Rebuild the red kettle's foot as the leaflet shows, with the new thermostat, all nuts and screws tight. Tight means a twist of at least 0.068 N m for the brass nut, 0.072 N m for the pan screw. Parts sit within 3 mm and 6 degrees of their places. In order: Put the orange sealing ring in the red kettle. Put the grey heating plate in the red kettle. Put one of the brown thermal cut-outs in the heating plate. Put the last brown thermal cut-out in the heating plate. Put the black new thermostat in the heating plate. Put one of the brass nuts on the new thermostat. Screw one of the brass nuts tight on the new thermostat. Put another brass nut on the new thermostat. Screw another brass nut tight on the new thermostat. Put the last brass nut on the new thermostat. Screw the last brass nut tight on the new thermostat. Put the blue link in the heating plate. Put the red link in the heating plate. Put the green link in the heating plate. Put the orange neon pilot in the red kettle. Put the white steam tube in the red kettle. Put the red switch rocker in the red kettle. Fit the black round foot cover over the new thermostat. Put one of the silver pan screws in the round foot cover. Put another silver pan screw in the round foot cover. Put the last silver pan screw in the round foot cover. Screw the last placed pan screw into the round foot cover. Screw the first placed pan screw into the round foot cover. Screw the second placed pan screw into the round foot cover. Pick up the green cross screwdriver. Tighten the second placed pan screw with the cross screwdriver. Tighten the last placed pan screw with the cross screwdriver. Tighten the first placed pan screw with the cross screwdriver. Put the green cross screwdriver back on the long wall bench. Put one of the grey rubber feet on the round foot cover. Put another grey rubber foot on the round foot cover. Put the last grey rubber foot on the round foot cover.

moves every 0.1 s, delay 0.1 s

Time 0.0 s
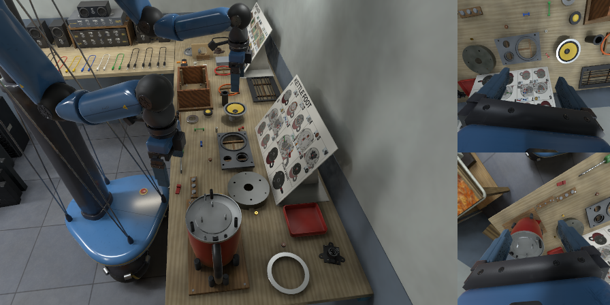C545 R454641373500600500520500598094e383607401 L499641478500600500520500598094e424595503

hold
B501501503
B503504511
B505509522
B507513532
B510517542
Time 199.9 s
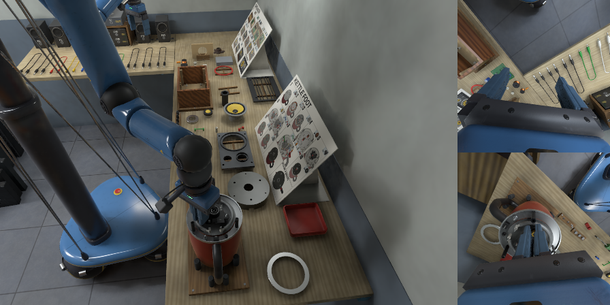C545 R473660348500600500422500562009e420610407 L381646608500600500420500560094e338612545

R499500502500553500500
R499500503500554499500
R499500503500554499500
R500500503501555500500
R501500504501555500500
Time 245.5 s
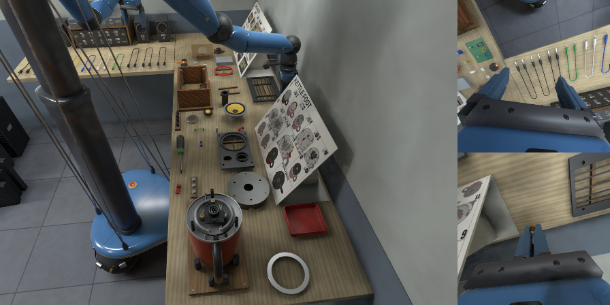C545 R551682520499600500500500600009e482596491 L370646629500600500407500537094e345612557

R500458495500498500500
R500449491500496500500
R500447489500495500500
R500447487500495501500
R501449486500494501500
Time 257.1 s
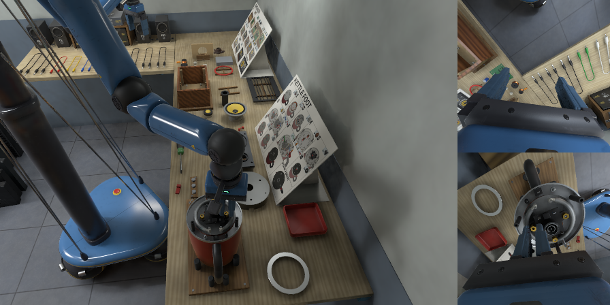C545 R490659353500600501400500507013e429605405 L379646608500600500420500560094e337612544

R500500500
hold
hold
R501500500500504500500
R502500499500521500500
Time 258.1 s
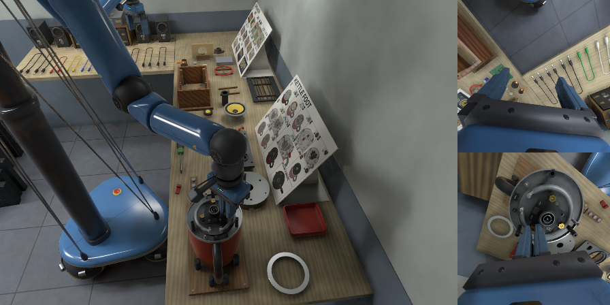C545 R491659353500600500434500575009e430604404 L379646608500600500420500560094e337612544

R501500497500549500500
R501500497500549500500
R500500497500549500500
R500500498500549500500
R499500498500549500500
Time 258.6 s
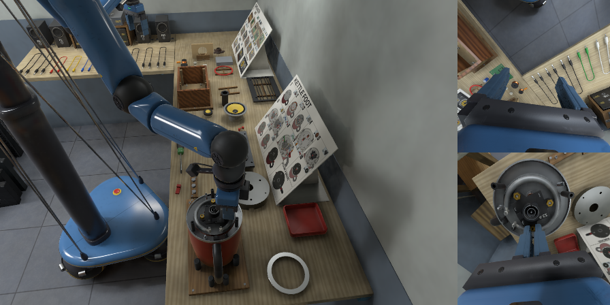C545 R491659351500600500522500598009e431603403 L379646608500600500420500560094e337612544

R499500498500546500515
R499500499500528500504
R500500500500510500500
R500500501
hold
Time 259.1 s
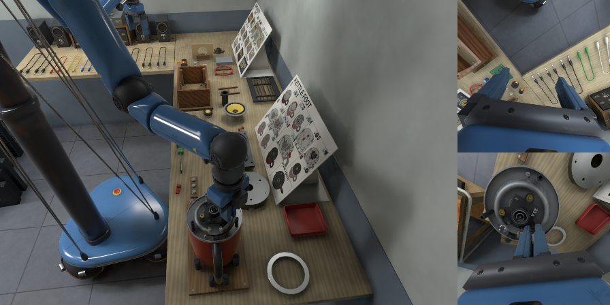C545 R491659350499600500569500572013e431603403 L379646608500600500420500560094e337612544

hold
R500500500500496500500
R500498501500476499500
R500496502500456499500
R500497503500447500500
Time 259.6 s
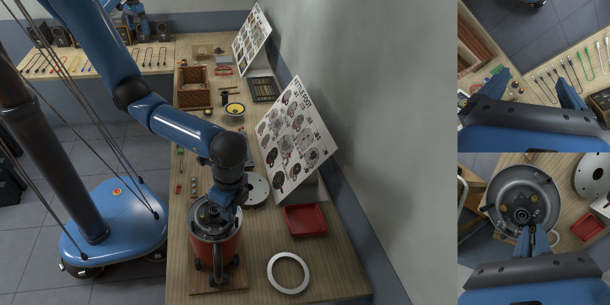C545 R491659351500600500549500587013e431603403 L379646608500600500420500560094e337612544

R500499503500446500500
R501501503500446500500
R502503503500445500500
R501502504500445500500
R499500505500446500500
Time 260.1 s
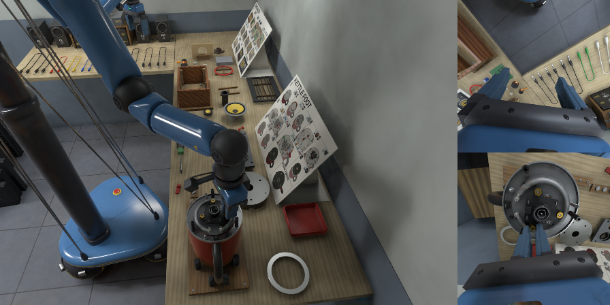C545 R492659353500600500449499586013e431604404 L379646608500600500420500560094e337612544

R497500502500446500500
R495500499500449500500
R496499498500469500500
R499500499500490500500
hold
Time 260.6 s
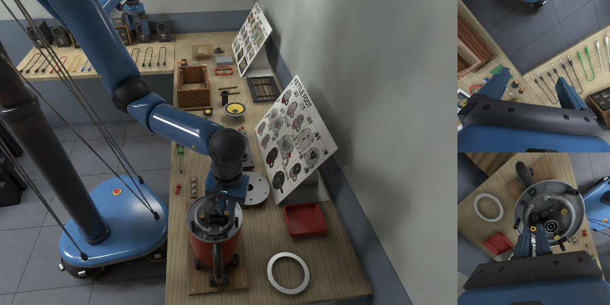C545 R490659353499600500403499523013e430605405 L379646608500600500420500560094e337612544

hold
R500499500500500500487
hold
hold
hold
hold
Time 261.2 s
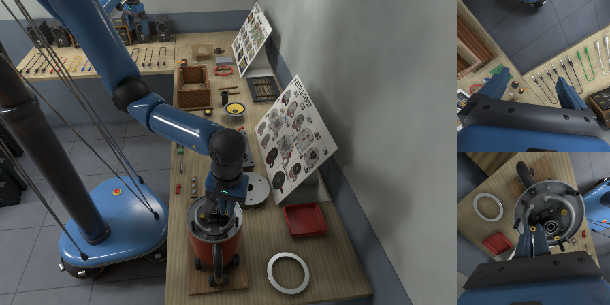C545 R490659353499600500403499523009e430604405 L379646608500600500420500560094e337612544

hold
R501500500500504499500
R502500499500523499500
R503500499500544500500
R503500498500553500500
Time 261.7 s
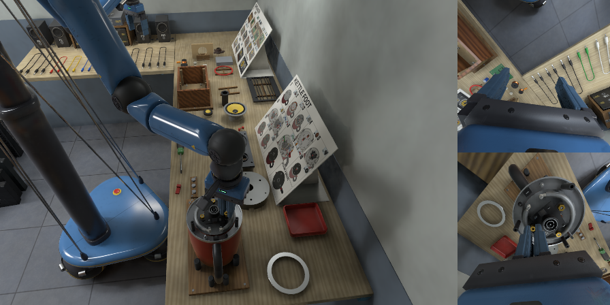C545 R490659353500600500411500546009e430605404 L379646608500600500420500560094e337612544

R502500498500554500500
R502500497500554500500
R501500497500555500500
R500500497500555500500
R500500497500554500500
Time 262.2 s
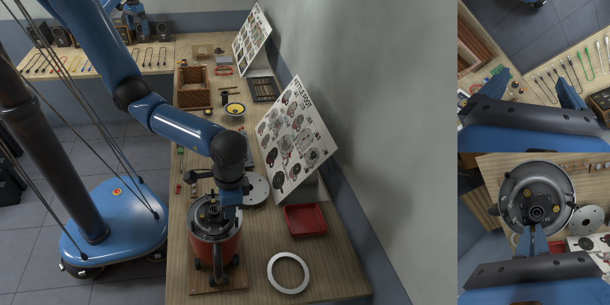C545 R491659351500600500496500600009e431604404 L379646608500600500420500560094e337612544

R499500498500554500500
R499500498500551500515
R499500499500531500504
R500500500500510500500
hold
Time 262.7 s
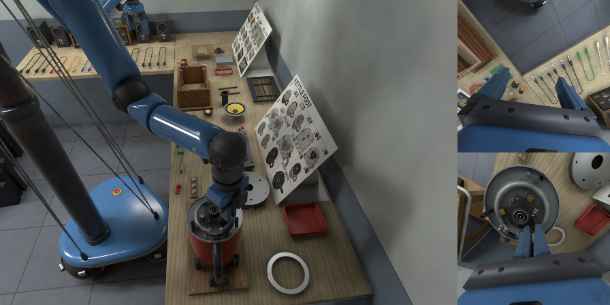C545 R491659350500600500568500573009e431603403 L379646608500600500420500560094e337612544

R500500501
hold
R500500500500496500500
R500498501500477500500
R500496502500457500500
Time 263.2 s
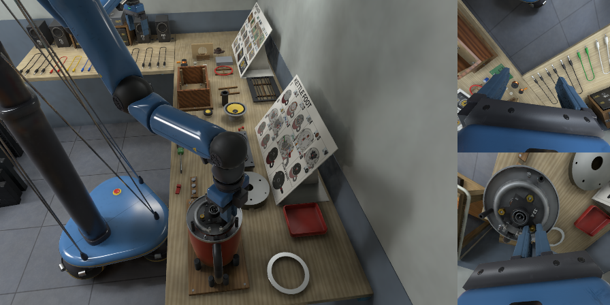C545 R491659351500600500563500578013e431603403 L379646608500600500420500560094e337612544

R500497503500447500500
R500499503500445500500
R501502503500446500500
R502503504500446500500
R501502504500445500500
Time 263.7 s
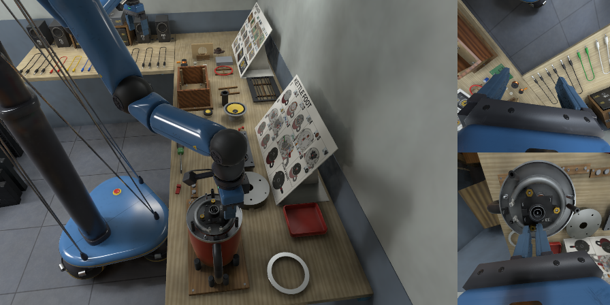C545 R491659352500600500468500595013e430604404 L379646608500600500420500560094e337612544

R499500504500446500500
R497499502500446500500
R495500499500449500500
R496500498500469500500
R499500499500489500500
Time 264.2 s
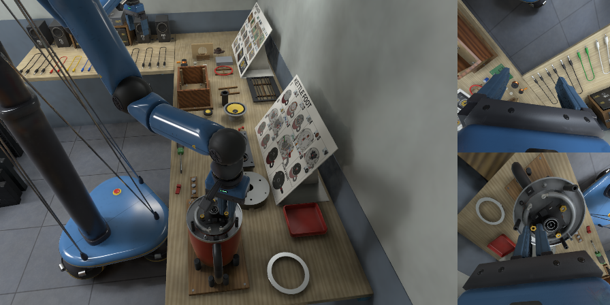C545 R490659353500600500404500527013e430605405 L379646608500600500420500560094e337612544

hold
hold
R500499500500501500487
hold
hold
hold
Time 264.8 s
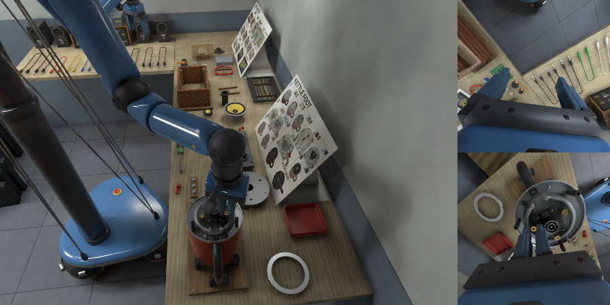C545 R490659353500600500403500523013e429605405 L379646608500600500420500560094e337612544

hold
R500500500
R500500500500503500500
R502500499500523500500
R503500499500544500500
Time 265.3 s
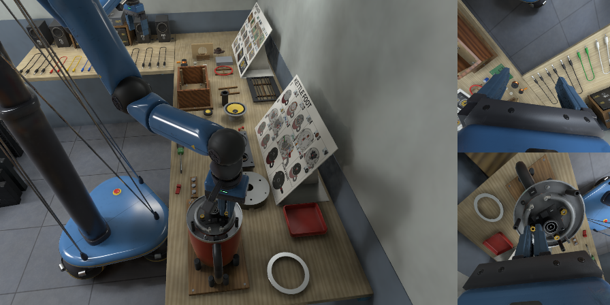C545 R490659353500600500403500525009e429605405 L379646608500600500420500560094e337612544

R503500498500553500500
R502500498500554500500
R501500497500554500500
R501500497500555500500
R500500497500555500500
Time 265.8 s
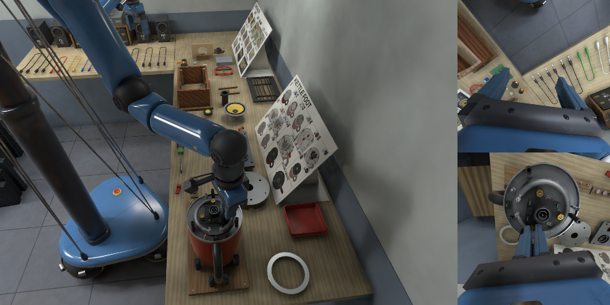C545 R491659352500600500465500594009e430604404 L379646608500600500420500560094e337612544

R499500497500554500500
R499500498500554500500
R498500498500551500514
R499500499500532500504
hold
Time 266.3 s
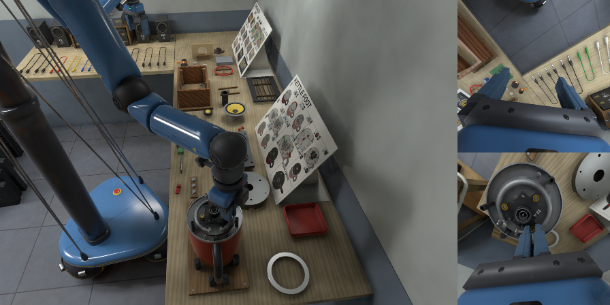C545 R491659350500600500562500579009e431603403 L379646608500600500420500560094e337612544

hold
R500500501500496500500
R500498501500477500500
R500496502500456500500
R500497503500447500500
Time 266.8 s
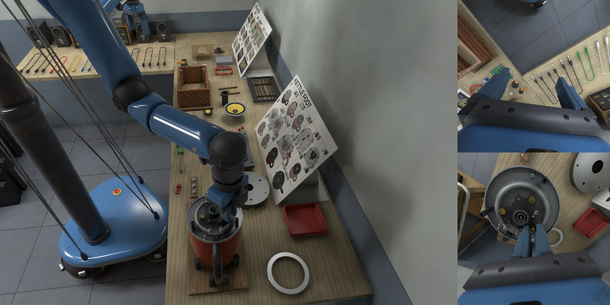C545 R491659351500600500557500582013e431603403 L379646608500600500420500560094e337612544

R500499503500446500500
R501501503500445500500
R502503504500445500500
R501503505500446500500
R500501505500446500500
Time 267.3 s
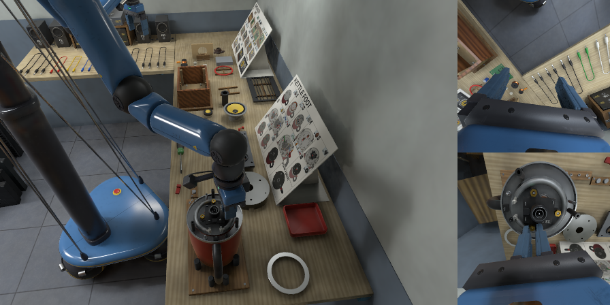C545 R491659352500600500458500591013e430604404 L379646608500600500420500560094e337612544

R497500502500445500500
R495500499500449500500
R496500498500469500500
hold
hold
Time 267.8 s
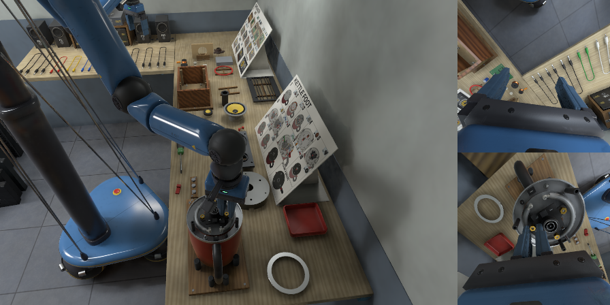C545 R490659353500600500403500524013e429605405 L379646608500600500420500560094e337612544

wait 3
R499499500
hold
hold
R500500500500499500500
R500500500500499500487
hold
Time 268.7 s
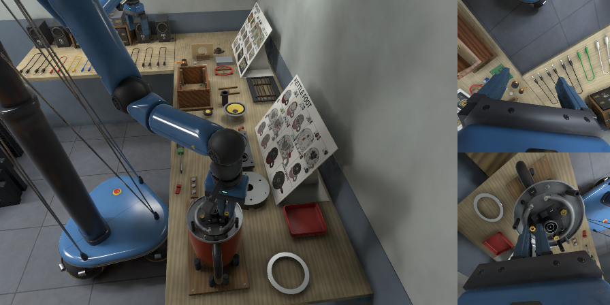C545 R490659353500600500403500523013e429605405 L379646608500600500420500560094e337612544

hold
hold
hold
hold
R499499500500504500500
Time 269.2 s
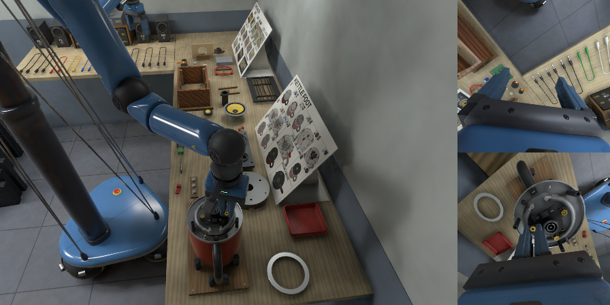C545 R490659353500600500403500523010e429605405 L379646608500600500420500560094e337612544

R500499499500520500500
R501499499500538500500
R502499499500546500500
R502500499500547500500
R501500498500547500500
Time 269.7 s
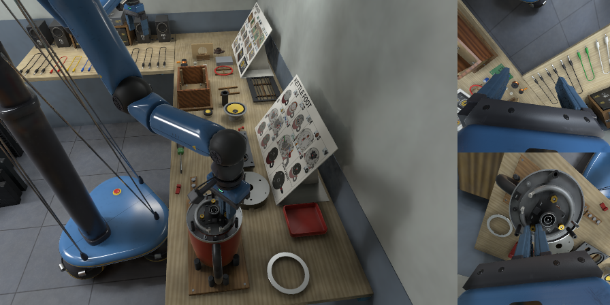C545 R491659352500600500431500572010e430604404 L379646608500600500420500560094e337612544

R500499498500547500500
R500499498500547500500
R500500498500544500514
R499500498500527500503
R499499500501507500500
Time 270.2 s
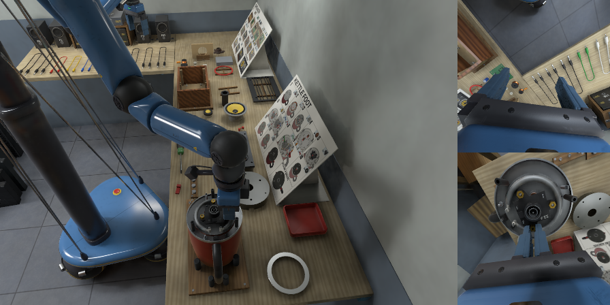C545 R492659351500600500508500600010e431604403 L379646608500600500420500560094e337612544

R498497501500491500500
R499496501500478500500
R500499503500462500500
R502502503500451500500
R501503504500447500500
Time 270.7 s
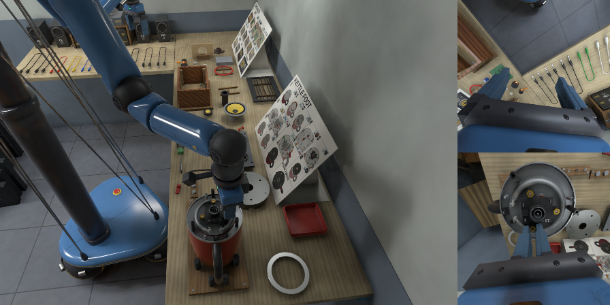C545 R491659352500600500468500595013e430604404 L379646608500600500420500560094e337612544

R500501505500446500500
R497500502500445500500
R495499499500449500500
R496499498500469499500
R499500499500489499500
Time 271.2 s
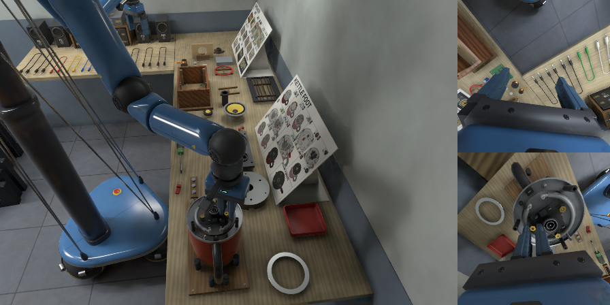C545 R490659353500600500404500527013e430605405 L379646608500600500420500560094e337612544

hold
hold
hold
R500500500499501501487
hold
R500499500500500500500
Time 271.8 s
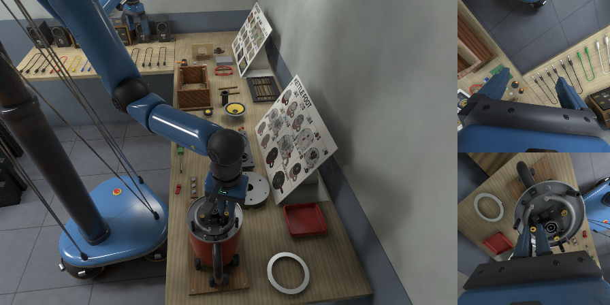C545 R490659353500600500403500524013e429605405 L379646608500600500420500560094e337612544

hold
R500499500500504500500
R501499500500523500500
R502499499500544500500
R502499498500552500500
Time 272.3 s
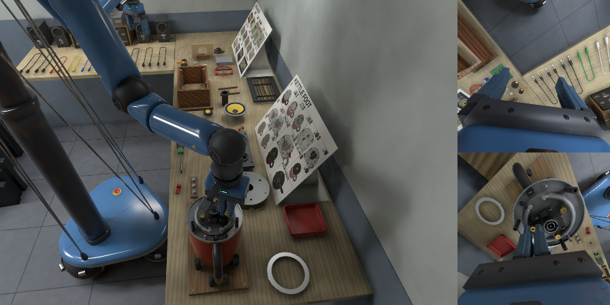C545 R490659353500600500408500538009e429605405 L379646608500600500420500560094e337612544

R502499498500554500500
R501499497500555500500
R500499497500554499500
R499499497500554499500
R499500498500555500500
